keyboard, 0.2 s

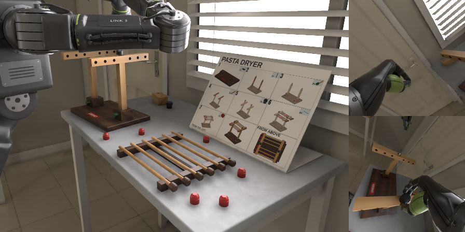R -204 104 1074, 0 100 0, -24 0 97, 26, tips 15 26 124, 24 66 125, 6 68 125, -10 42 56, -22 41 51. L -478 63 1410, 37 91 21, -79 42 -45, 0, tips 14 -45 124, 17 -53 125, 6 -45 63, -10 -43 56, -22 -42 51. Base. Camera 401, 0 33 95, 100 0 0

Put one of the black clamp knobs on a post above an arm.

R> r2 z6 thumb 1 -5 0 index 0 5 0 middle 0 5 0 ring 0 -1 0
